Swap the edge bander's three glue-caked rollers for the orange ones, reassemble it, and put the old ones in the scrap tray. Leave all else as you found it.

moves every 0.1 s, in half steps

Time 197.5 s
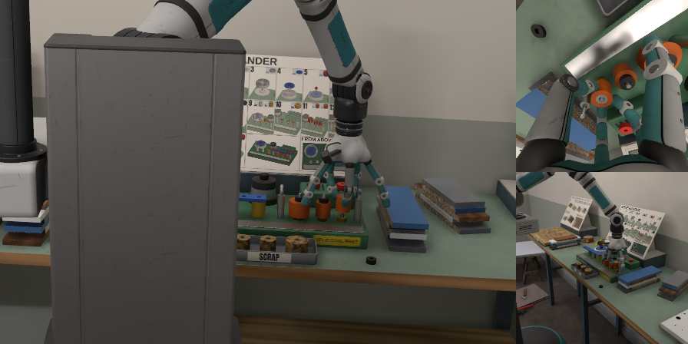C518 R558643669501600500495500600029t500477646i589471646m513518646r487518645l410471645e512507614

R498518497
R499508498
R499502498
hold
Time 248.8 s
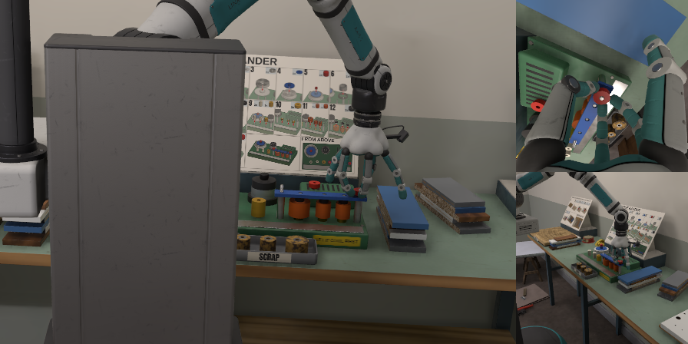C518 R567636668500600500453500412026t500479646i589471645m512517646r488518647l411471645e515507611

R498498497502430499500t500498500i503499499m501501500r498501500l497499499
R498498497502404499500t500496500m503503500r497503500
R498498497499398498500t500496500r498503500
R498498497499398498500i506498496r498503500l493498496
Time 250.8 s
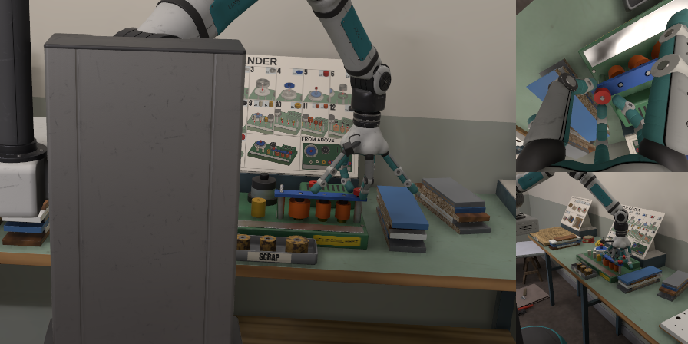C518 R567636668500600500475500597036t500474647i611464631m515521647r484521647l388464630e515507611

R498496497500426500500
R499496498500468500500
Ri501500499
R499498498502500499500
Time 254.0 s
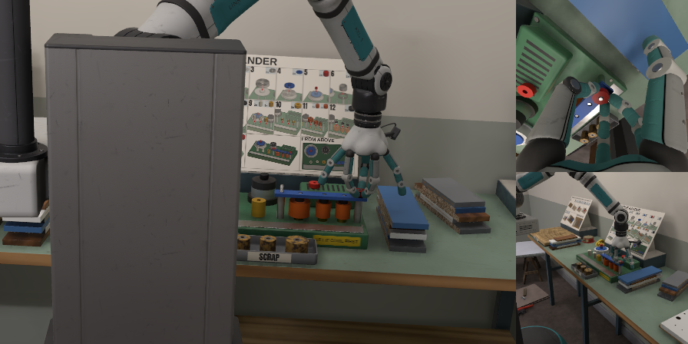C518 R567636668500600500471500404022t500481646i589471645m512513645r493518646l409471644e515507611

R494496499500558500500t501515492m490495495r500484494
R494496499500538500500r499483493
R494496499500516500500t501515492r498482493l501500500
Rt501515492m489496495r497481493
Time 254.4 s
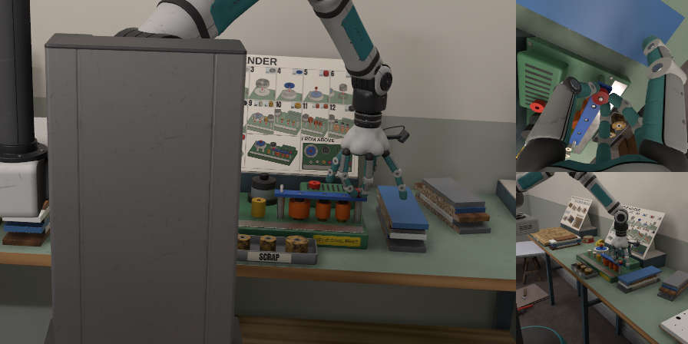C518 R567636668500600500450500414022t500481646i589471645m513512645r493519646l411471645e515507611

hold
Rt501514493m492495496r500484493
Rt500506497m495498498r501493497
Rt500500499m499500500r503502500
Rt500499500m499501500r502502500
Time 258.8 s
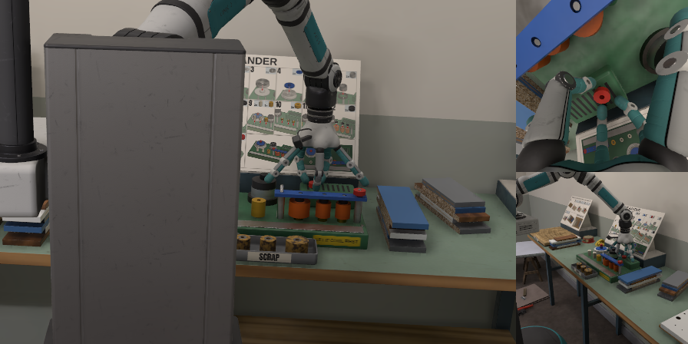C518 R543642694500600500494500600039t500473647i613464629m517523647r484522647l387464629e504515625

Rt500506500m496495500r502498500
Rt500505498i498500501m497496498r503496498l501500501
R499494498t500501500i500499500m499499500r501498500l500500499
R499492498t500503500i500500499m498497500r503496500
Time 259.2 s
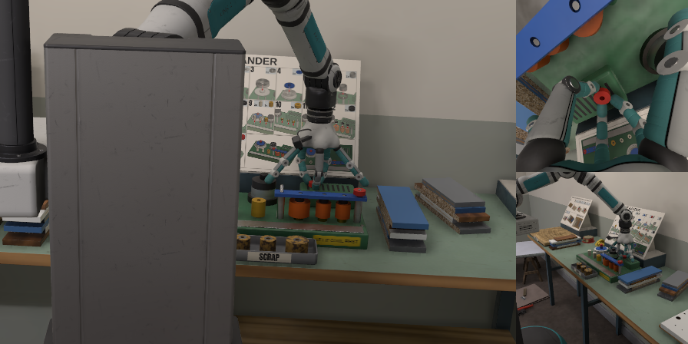C518 R543642694500600500494500600026t500480646i612464630m512517646r488517646l387463629e503515625

R498490497t500503499i500501500m498498499r502497499l501500500
R497484495t500510495i495502505m495493496r505493495l501500501
R488470482501502502500t500515491i495502504m492489493r508489492l503501503
R473456465i494502505l505502504
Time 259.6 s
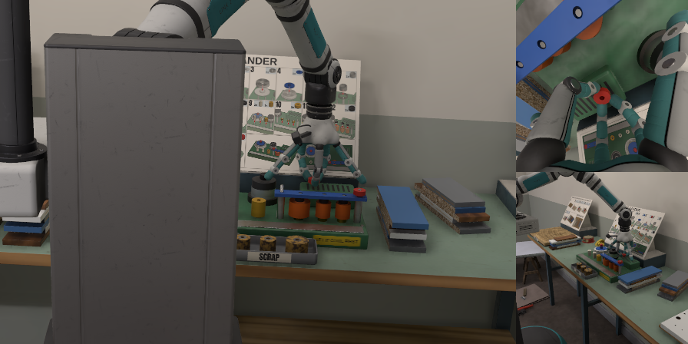C518 R543639694500600500494500600023t500481646i611464631m512516646r488516646l392465633e503512623

R453450440500504500500t500515492i494502505l506502505
R436454420499506498500i494502505r507489493l506502504
R430464412500506500500i494502504l505502504
R435476418500506500500t500514492i494502504
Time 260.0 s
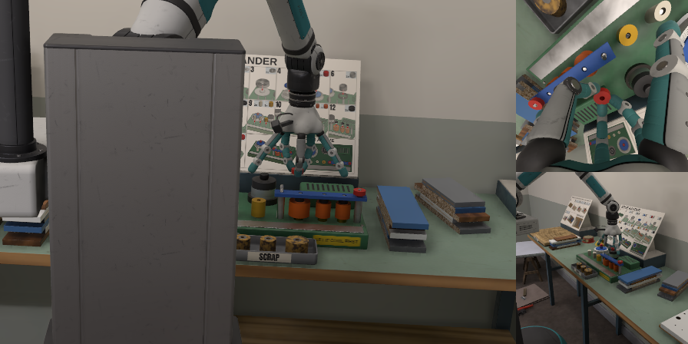C518 R530629677500600501498499600022t500482646i602467638m511516646r489516646l399467639e495494613

R454494441i493502504m493489494l505501503
R474510467498502501500i493502504l501500501
R488512486
R497508495i493502504l501500500
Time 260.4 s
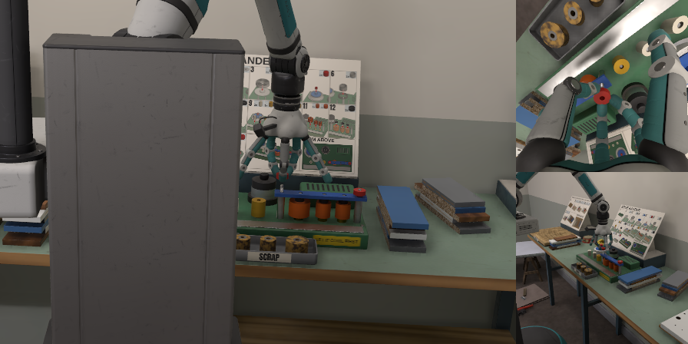C518 R523630669500600500500500600022t500482646i595469642m511516646r489516646l401468641e492489610

R501502497l501500500
hold
Ri498501501l503501502
Rl505502503
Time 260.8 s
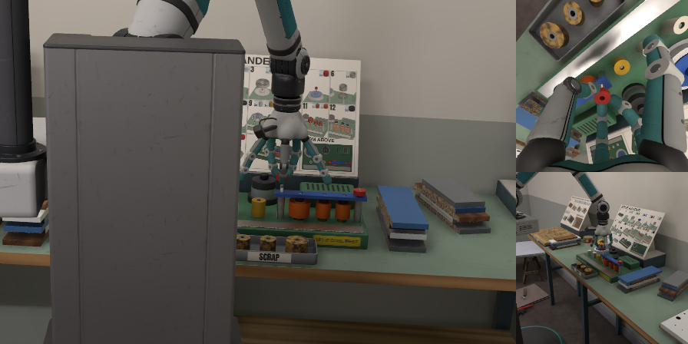C518 R523630669500600500500500600022t500482646i590471645m511516646r489516646l403468641e492489610

hold
hold
R499504498500502500500
R499510498
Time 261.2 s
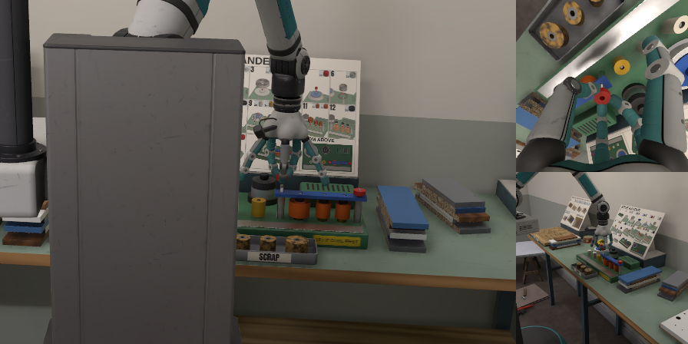C518 R523630669500600500500500600022t500482646i589471645m511516646r489516646l407470644e493490610

R501514497
R501516497
hold
hold
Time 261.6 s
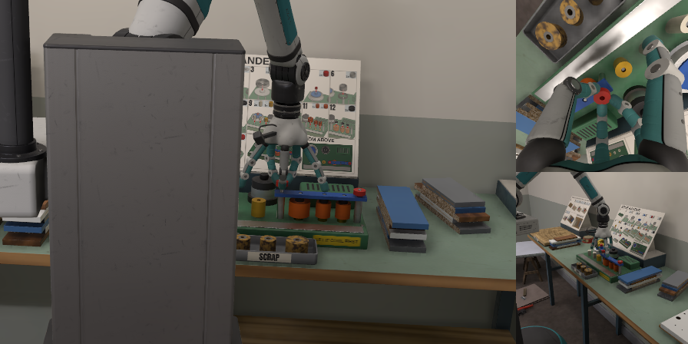C518 R523634669500600500501500600022t500482646i589471645m511516646r489516646l407470644e493492612

R499498498
hold
hold
hold
R501498497500456500500
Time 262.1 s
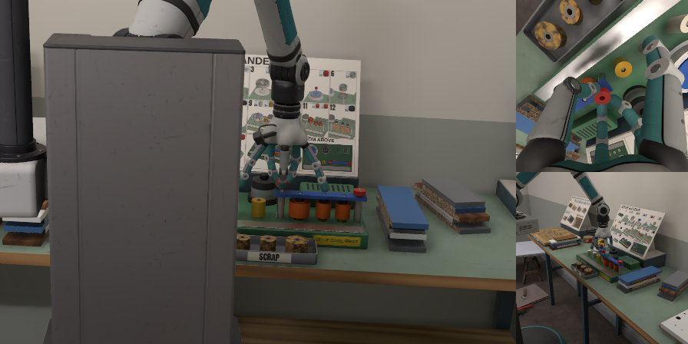C518 R523634669500600500501500600022t500482646i589471645m511516646r489516646l407470644e493492612

R501500497500414500500
R501500497500400500500
R499500498500400500500
R499500498500400500500
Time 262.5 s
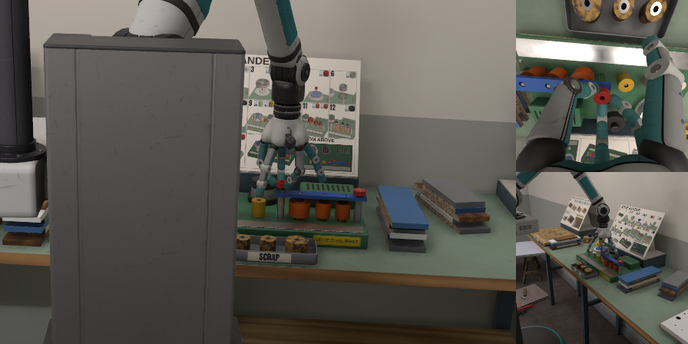C518 R523634669500600500428500570022t500482646i589471645m511516646r489516646l407470644e494492612

R499500498500398500500
R499500498500398500500
R499500498502400499500
R499500498502400499500
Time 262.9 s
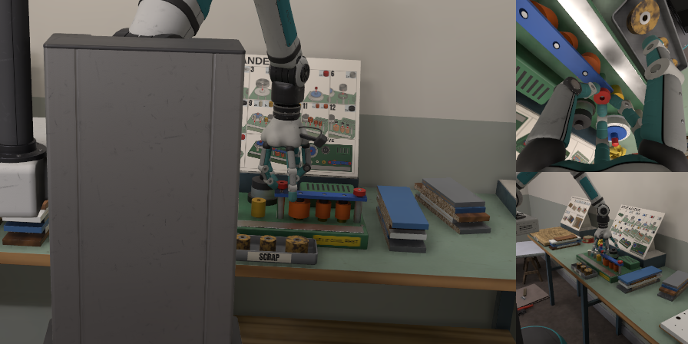C518 R523635669500600500400500509022t500482646i589471645m511516646r489516646l407470644e494492612

R501500497500400500500
R501500497500400500500
R499500498500400500500
R499500498500418500500
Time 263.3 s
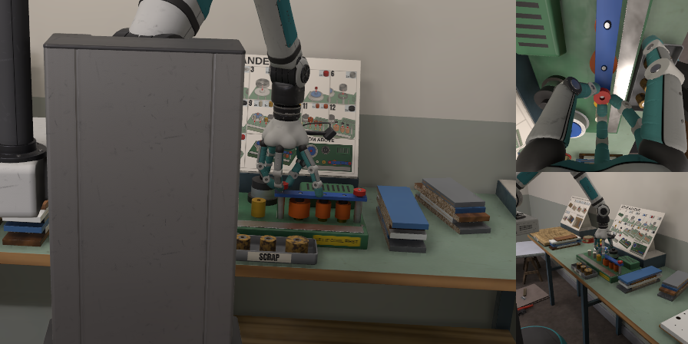C518 R523635669500600500428500431022t500482646i589471645m511516646r489516646l407470644e494492613

R499502498500458500500
R501504497500498500500
R499502498500524500500
R499502498500548500500
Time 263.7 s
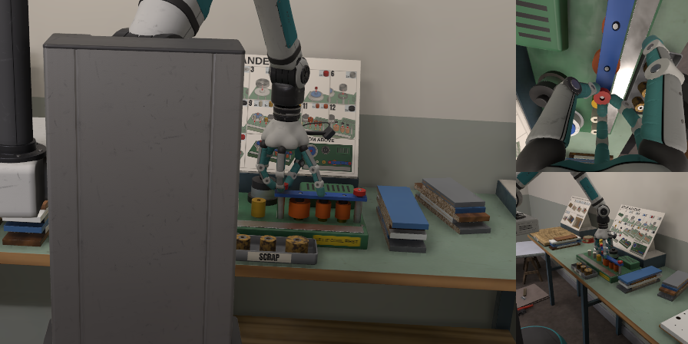C518 R523635669500600500426500433022t500482646i589471645m512515646r489516646l407470644e494493613

R501502497500576500500
R501500497502596499500
R501500497502602499500
R499502498500604500500m493489494r505488494l501500500
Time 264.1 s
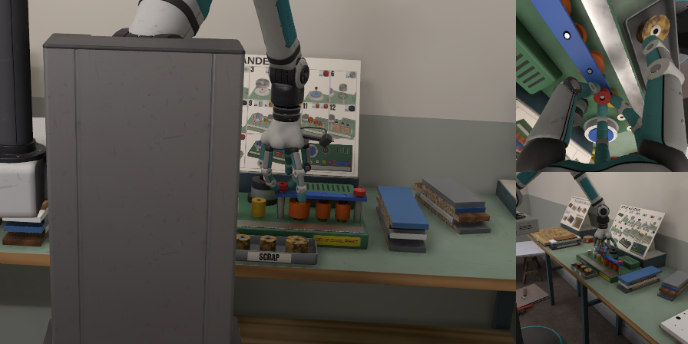C518 R523635669500600500400500496022t500482646i589471645m512515646r489516646l407470644e494492613

R499502498500604500500
R499500496500602500500
R499500496501602502500l503501501
R499502498501604502500
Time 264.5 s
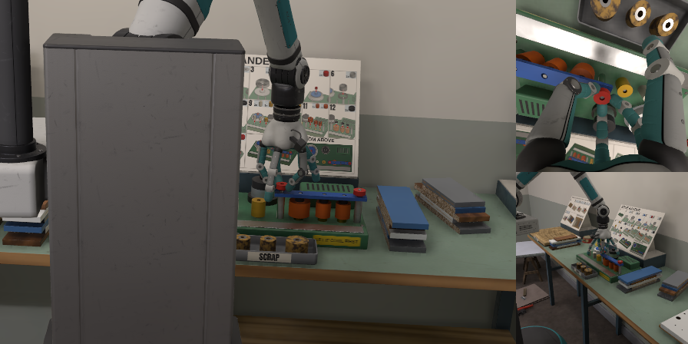C518 R523635669500600500426500568022t500482646i589471645m512515646r489516646l410470645e494492613

R499500498500604500500
R499500498500602500500
R499500498500602500500
R501500497500602500500
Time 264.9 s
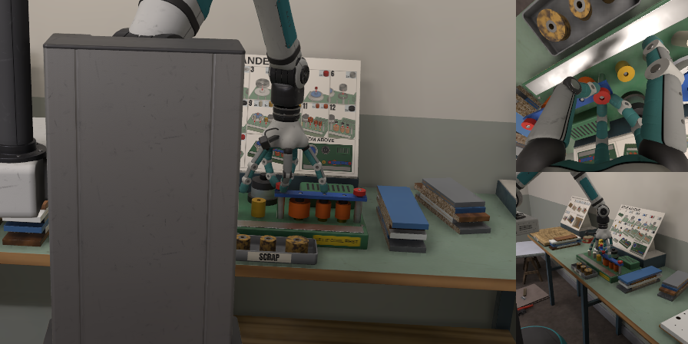C518 R523635669500600500495500600022t500481646i589471645m512515646r489515646l411471645e494493613

R501500497500602500500
R499500498501602502500
R499500498501602502500
R501500497500602500500
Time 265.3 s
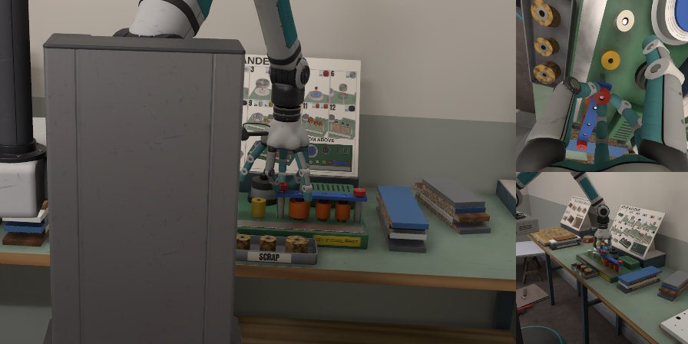C518 R523635669500600500560500580022t500481646i589471645m511515646r488515646l411471645e494493613

R499500498500600500500
R499500498500600500500
R499500498500602500500
R499500498500602500500
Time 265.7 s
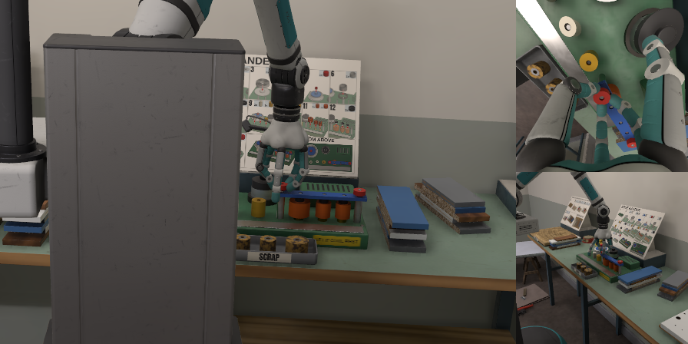C518 R523636669500600500600500505022t500481646i589471645m511515646r488515646l411471645e494493613

R499500498500600500500
R499500498502600499500
R499500498502600499500
R499500498501600502500
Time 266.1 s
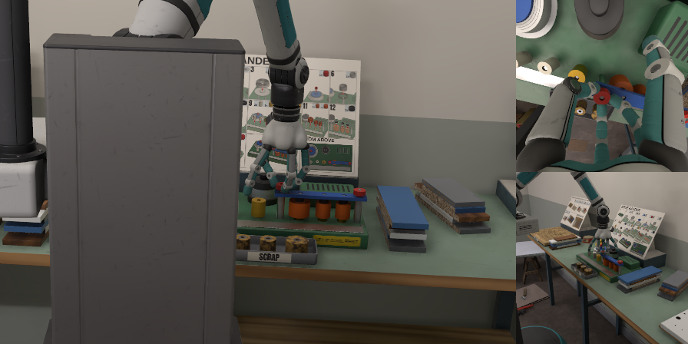C518 R523636669500600500575500434022t500482646i589471645m511515646r488515646l411471645e494493613

R499500498501602502500
R499500498500602500500
R499500498500600500500
R499500498500600500500
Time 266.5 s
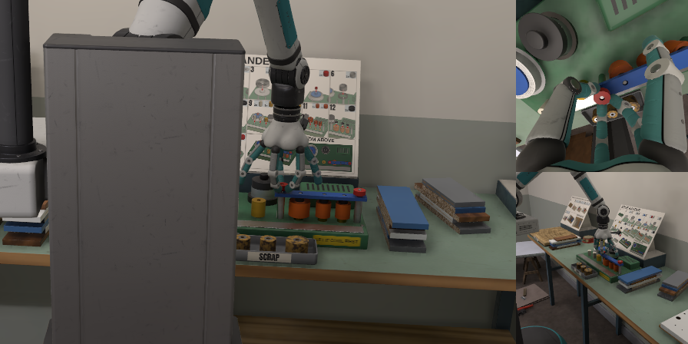C518 R523636669500600500508500400022t500481646i589471645m511515646r489515646l411471645e494493613

R499500498500594500500
R499500498500558500500
R499500498500520500500
hold
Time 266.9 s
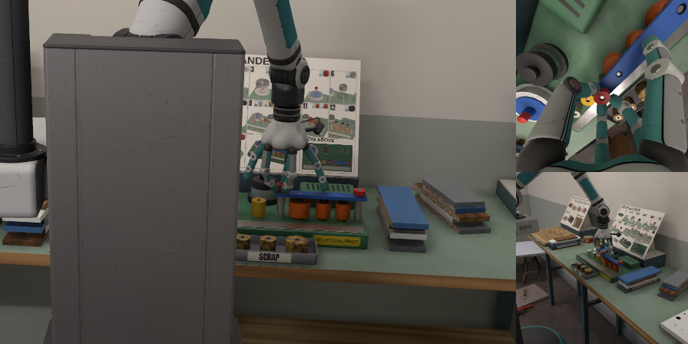C518 R523636669500600500472500404022t500481646i589471645m512515646r489515646l411471645e494493613

hold
R499498498t500512494m495492496r505492496
R499496498t500504498m498497499r502497499
R501498497502496499500t500499500m500500499r499500500
R501498497502490499500m500500499r499500500
R499498498500454500500t500499500m501500500r499500500
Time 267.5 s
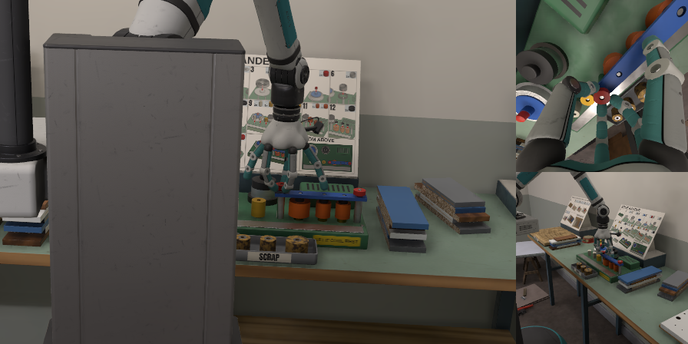C518 R523635669500600500475500403025t500479646i589471645m512516646r488516646l411471645e494492613

R499498498500416500500m501501500r500501499
R499498498500400500500t500498499m502502500r499503499
R501498497500398500500t500496499m503503499r498504499
R501498497500396500500t500497500m502502500
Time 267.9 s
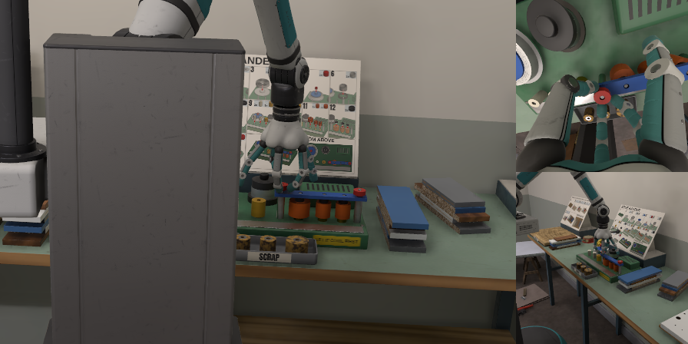C518 R523635669500600500544500410029t500478645i589471645m514518646r487518645l411471645e494492613

R501498497500396500500i508497496m501502500l492498496
R499498498500396500500t500499501i513495492r499501501l487496492
R499498498500398500500t500499501i515495491l487496492
R499498498500398500500i513496491l487496491
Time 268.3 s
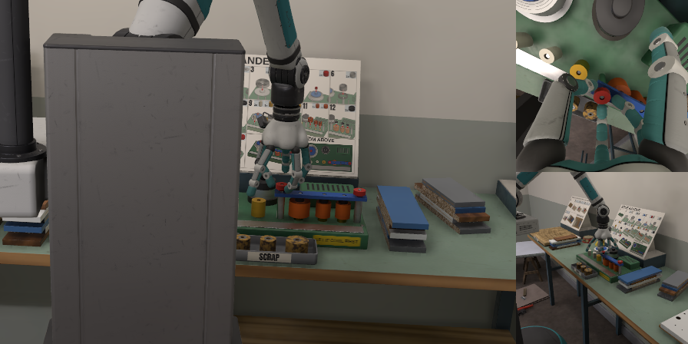C518 R523635669500600500595500469034t500475646i600467639m515520646r485521646l401468639e494492613

R499498498500396500500t500499500i512496491m501501500l491497494
R501498497500396500500l493498495
R501500497500398500500i505498495l494498496
R499500498500398500500i503499497l495498496
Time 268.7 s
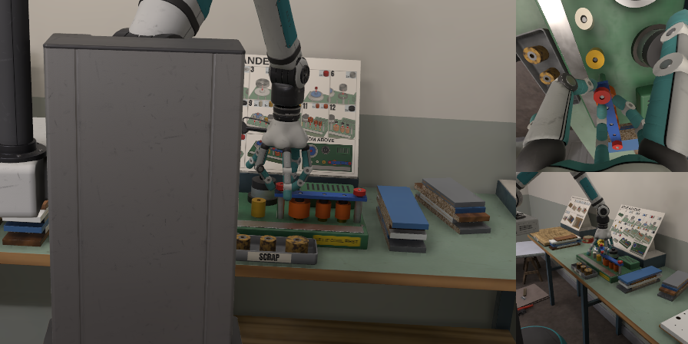C518 R523635669500600500589500546036t500474646i611464631m515521646r485521646l391465632e494492613

R499498498500396500500
R499498498500396500500
R501498497500398500500
R501498497500398500500
